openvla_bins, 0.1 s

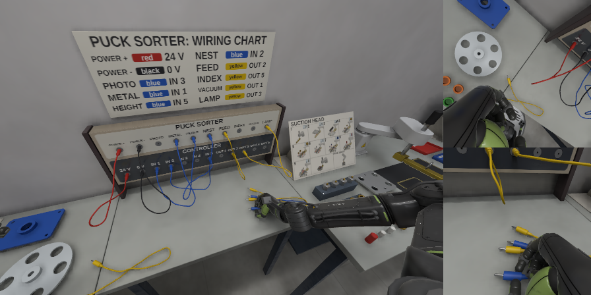R 144 267 672, -51 63 59, 21 -57 79, 3, tips 17 33 107, 19 58 108, 6 44 74, -10 40 66, -21 40 60. L -381 147 277, 85 27 46, 53 -53 -66, 14, tips 17 -26 106, 17 -68 108, 7 -44 74, -10 -40 66, -21 -39 59. Base. Head -17 36. Camera 608, 0 -81 -59

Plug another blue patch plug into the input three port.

128 125 126 128 128 128 0 128 130 127 128 126 127 128 128 128 128 128 128 128 128 128 128 128 128 128 128 128 38 128 128 128 128 128 128 128 128 128 128 128 128 128 128 128 128 128 128 128 128
